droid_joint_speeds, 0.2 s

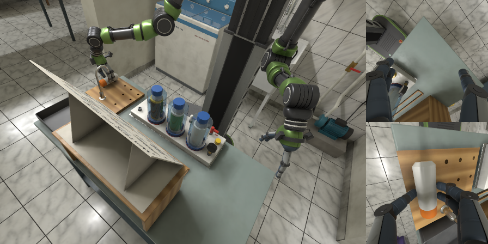R joints 45 19 62 -12 -69 -133, 423 -541 57, -1 41 -91, -1 91 41, 36, tips 0 -28 145, 12 26 147, -12 26 147. L joints 24 -13 122 -10 -71 -164, 400 382 209, 0 0 -100, 77 64 0, 126, tips 0 75 145, 12 -73 147, -12 -73 147. Torso joints 786. Base. Camera 907 275 750, -57 -32 -76, -60 79 12

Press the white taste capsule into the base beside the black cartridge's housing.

[0.00, 0.00, 0.00, 0.00, 0.00, 0.00, 0.83, 0.000, 0.025, -0.006, 0.000, -0.002, -0.006, 0.000, -0.012, -0.008, 0.00, 0.00, 0.00, 0.00, 0.00, 0.00, 0.00, 0.000, 0.000, 0.000, 0.000, 0.000, 0.000, 0.000, 0.000, 0.000, 0.000, 0.000, 0.000, 0.00]
